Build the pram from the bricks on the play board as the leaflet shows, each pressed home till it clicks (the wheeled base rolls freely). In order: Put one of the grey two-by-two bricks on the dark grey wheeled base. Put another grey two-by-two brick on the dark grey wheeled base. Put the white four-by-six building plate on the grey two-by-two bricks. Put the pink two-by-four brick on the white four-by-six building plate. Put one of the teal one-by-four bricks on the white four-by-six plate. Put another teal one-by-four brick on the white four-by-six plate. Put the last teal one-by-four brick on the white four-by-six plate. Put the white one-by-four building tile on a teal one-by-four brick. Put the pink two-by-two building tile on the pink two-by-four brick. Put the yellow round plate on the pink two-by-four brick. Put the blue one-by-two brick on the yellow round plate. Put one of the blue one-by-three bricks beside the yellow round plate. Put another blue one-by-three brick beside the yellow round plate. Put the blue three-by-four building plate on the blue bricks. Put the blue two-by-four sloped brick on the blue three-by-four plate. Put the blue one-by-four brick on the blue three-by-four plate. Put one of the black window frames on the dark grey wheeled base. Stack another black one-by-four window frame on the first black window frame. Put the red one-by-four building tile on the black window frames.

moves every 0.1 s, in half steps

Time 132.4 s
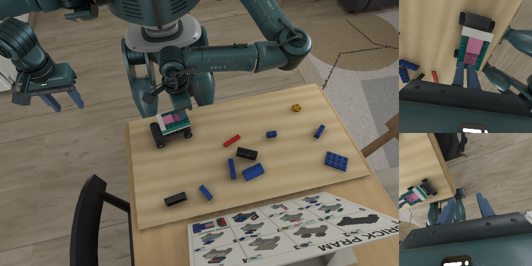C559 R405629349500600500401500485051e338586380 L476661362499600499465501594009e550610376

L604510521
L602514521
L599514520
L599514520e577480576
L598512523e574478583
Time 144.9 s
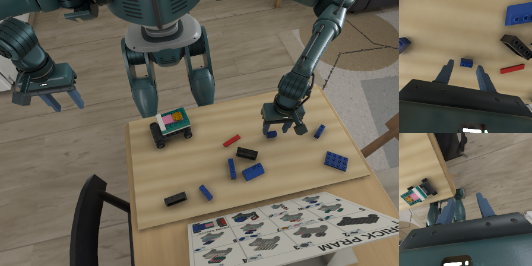C559 R405629349500600500401500485051e338586380 L551676354500600499400500493053e588607418

hold
hold
L495504504500492500500
L492508507500486500500
L495510504500488500500
L498512501
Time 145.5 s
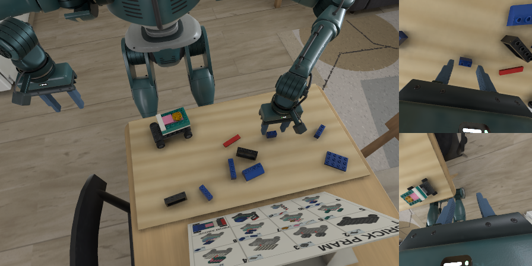C559 R405629349500600500401500485051e338586380 L550677355500600499401500486053e588608418

L500522500
L501530502
L500524500
L498512501
hold
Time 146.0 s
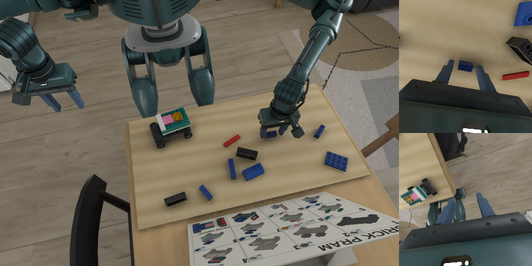C559 R405629349500600500401500485051e338586380 L550682355500600499401500485053e587610418

hold
L500500500500500500466
hold
hold
hold
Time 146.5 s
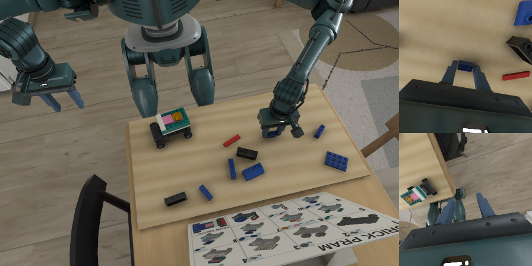C559 R405629349500600500401500485051e338586380 L550683355500600499401500486038e587610418

hold
hold
hold
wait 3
L487486500500506500500
L470470504500514500500
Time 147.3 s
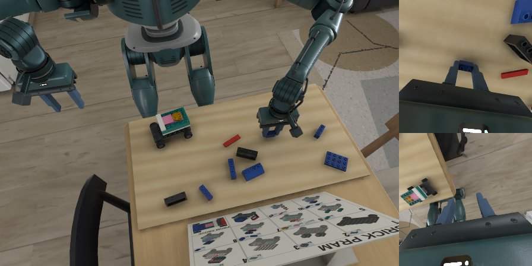C559 R406629349500600500401500485051e338586380 L548681355500600499401500488030e587609418

L440460509500532500500
L416458513500548500500
L404460515500554500500e481498454
L402464515500556500500e476496447
L400466516500556500500
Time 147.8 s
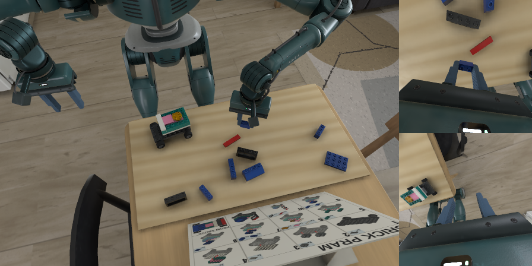C559 R405629349500600500401500485051e338586380 L525670359500600499406501533030e583609409

L400466516500556500500
L401466513500556500500
L397466515500558500500
L397466515502556499500
L398466517502556499500
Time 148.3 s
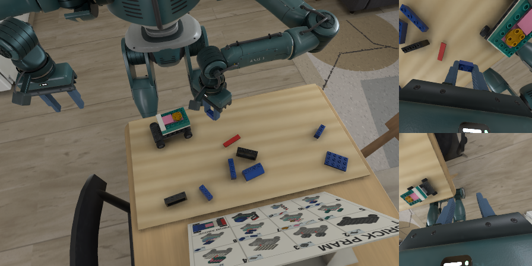C559 R405629349500600500401500485051e338586380 L498661363501600499435501576030e570610390

L399472512501554502500
L403482511501552502500e423492439
L427502509500536500500
L454518509500518500500
L478520505501506502500
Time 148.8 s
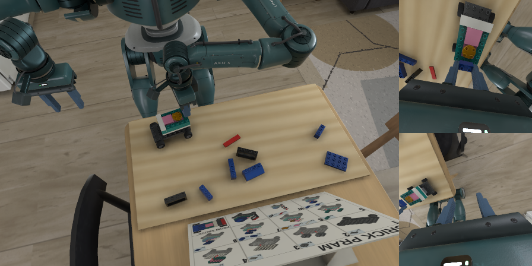C559 R405630349500600500401500485051e338586380 L479660366500600499463501593030e553609377

L494514502
hold
L500504500
hold
hold
L500500500
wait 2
L502500499500502500500
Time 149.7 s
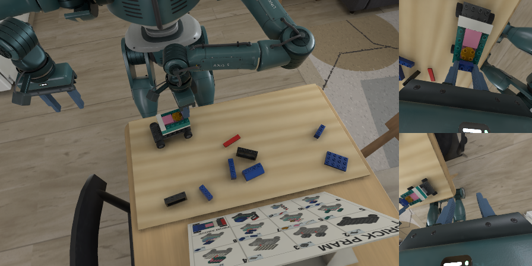C559 R405629349500600500401500485051e338586380 L479662366500600500463500593030e552611377

L502502499
L500502500
L497502499
L497502499
L497504499
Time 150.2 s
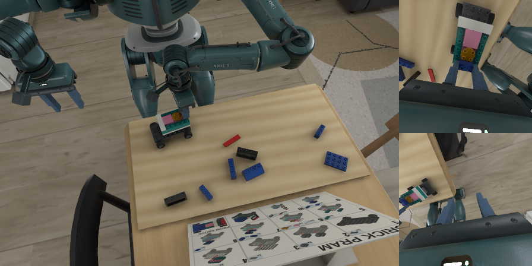C559 R405629349500600500401500485051e338586380 L478662366500600500464500593030e552611377

L498504501
L500504500
hold
hold
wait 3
L501504502
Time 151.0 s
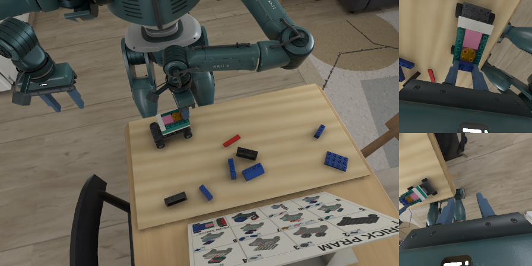C559 R405629349500600500401500485051e338586380 L478663365499600499464500593030e552611377

hold
L499504503500500500500
hold
hold
L501504502
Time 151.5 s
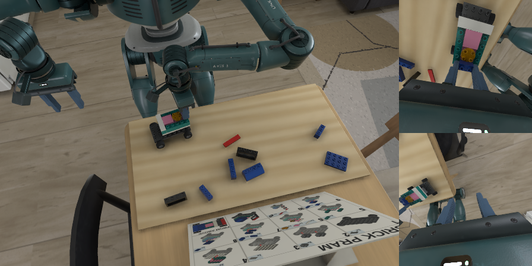C559 R405630349500600500401500485051e338586380 L478663365500600499464501593030e552611377

hold
hold
hold
L501506502
L501510502
L501510502
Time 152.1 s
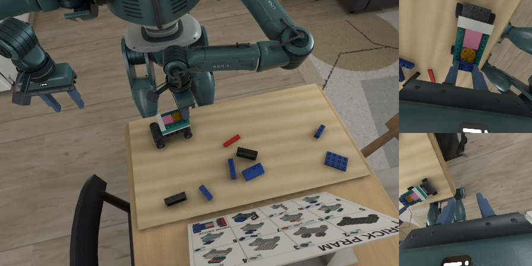C559 R405629349500600500401500485051e338586380 L478663365499600499464501593030e552611377

L501508502
hold
hold
hold
L501508502
L501510502
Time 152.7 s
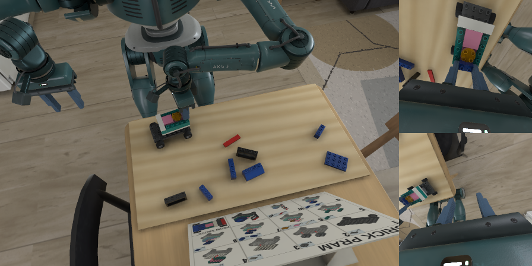C559 R405629349500600500401500485051e338586380 L478664365499600499464501593030e552612377

L500512500
hold
hold
hold
hold
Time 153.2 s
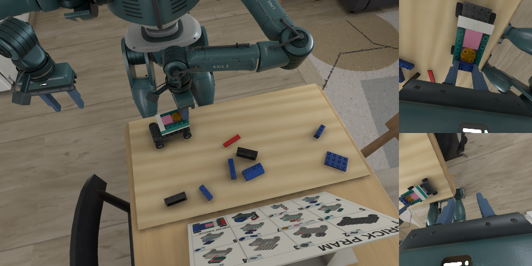C559 R405629349500600500401500485051e338586380 L478664365499600498464501593030e552612377

L503508501
L503502501
hold
L501500502500500500514
L500500500500500500513
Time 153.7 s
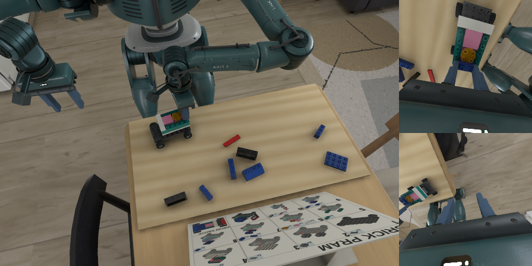C559 R405630349500600500401500485051e338586380 L478664365500600499464501593032e552612377

L500500500
hold
L498498501
L499482498
L502462493
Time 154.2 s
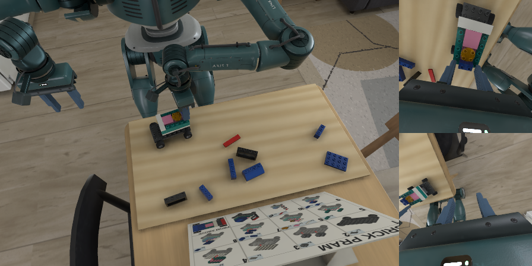C559 R405629349500600500401500485051e338586380 L478661365499600499464501593043e552611377

L510442472500496500500
L516440446500494500526
L523466421500490500500
L526502407502486499500
L529524402500484500500
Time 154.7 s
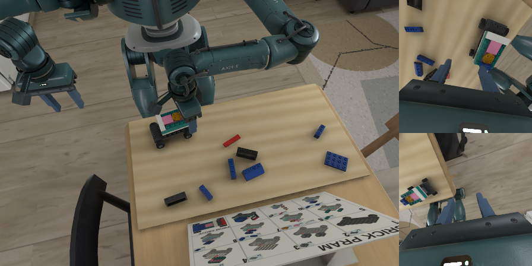C559 R405629349500600500401500485051e338586380 L483653347500600500456500590068e552605376

L530534400498484501500
L529540402498482501500e482504491
L531542401500482500500
L529542402497482499500
L526542407497484499500
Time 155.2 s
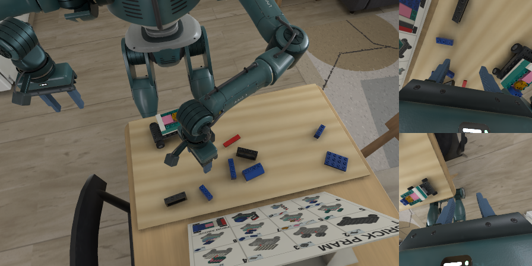C559 R405629349500600500401500485051e338586380 L491663321500600500442500582069e546607373

L526548413498486501500
L526552420498488501500
L519552443
L506542468497498499500
L502524487
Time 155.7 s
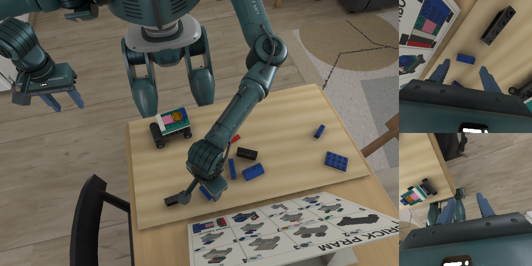C559 R405629349500600500401500485051e338586380 L496675306499600500437500578069e534611370

hold
L500502500
hold
hold
hold
L498508501500502500500
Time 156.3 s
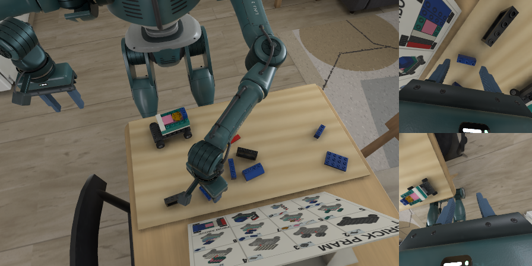C559 R405629349500600500401500485051e338586380 L496676306500600499437501577069e534611370

L498518501500504500500
L498528501
L498532501
L498526501
L500516500
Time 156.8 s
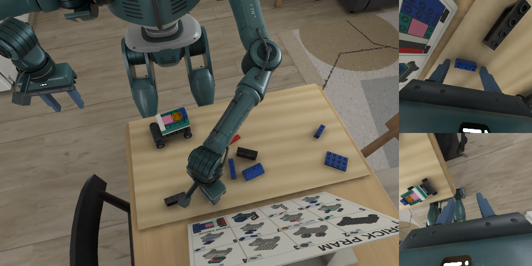C559 R405629349500600500401500485051e338586380 L495683306500600499438501579069e532614370

hold
hold
L500498500500500500466
hold
L500500500
hold
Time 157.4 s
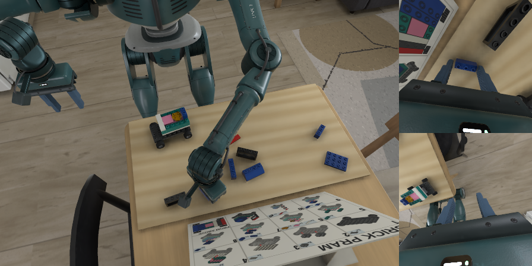C559 R405629349500600500401500485051e338586380 L495683306500600499438501579052e532614370

hold
hold
hold
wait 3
L496484508500496500500
L492466520500488500500e528482503
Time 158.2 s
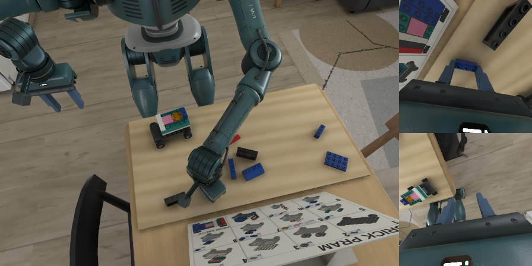C559 R405630349500600500401500485051e338586380 L495682307500600499437501578046e533614371

L483454545500474500500
L473454572502462499500
L467452585502456499500
L464452590503454501500
L465452592501452502500e533494512
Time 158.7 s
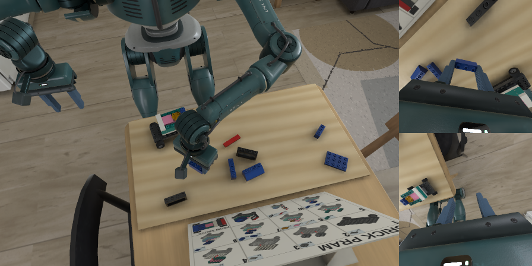C559 R405630349500600500401500485051e338586380 L488669325500600498416501553046e545612374

L467452593502452499500
L469452592502452499500
L466452595503452501500
L465452593503452501500
L465452592502452499500e494492494
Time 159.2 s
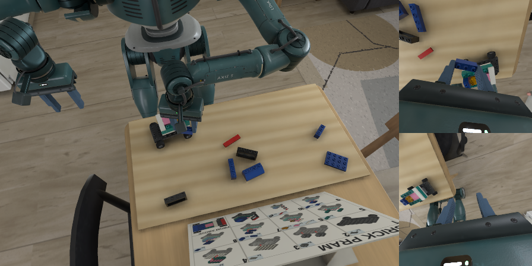C559 R405629349500600500401500485051e338586380 L479656349500600499401500512046e549611376

L463456592502452499500e491468486
L464466590502454499500e488458483
L470504575502454499500e486478488
L479542553501458502500e491512499
L488556529501470502500
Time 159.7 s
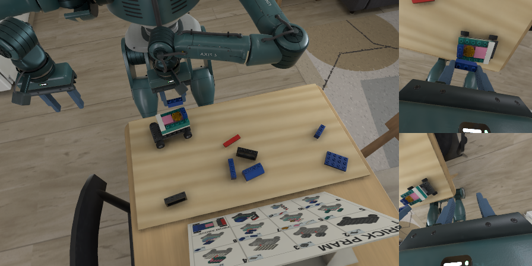C559 R405629349500600500401500485051e338586380 L472652369501600499403501474046e546606373

L495548510500484500500
L498532501
L499518498500498500500
L500508500
hold
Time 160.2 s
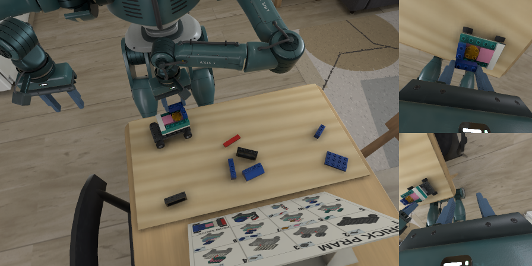C559 R405629349500600500401500485051e338586380 L471662371501600499407501463046e546611374

hold
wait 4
L501502497
L503502497
L503502497
L501502497
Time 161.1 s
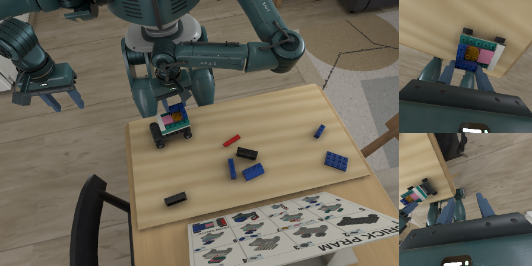C559 R405629349500600500401500485051e338586380 L471662371501600499407501463046e546611374

L501504497
L499506498
L500506500
L500506500
L500506500
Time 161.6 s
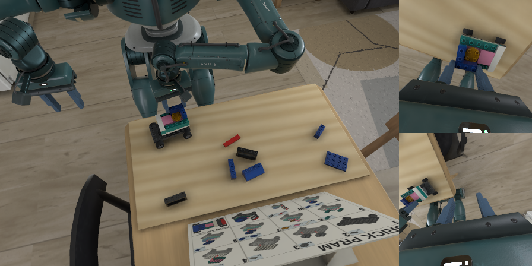C559 R405629349500600500401500485051e338586380 L471663370501600499407501463046e546611374

hold
hold
hold
hold
L502510499
L503512501
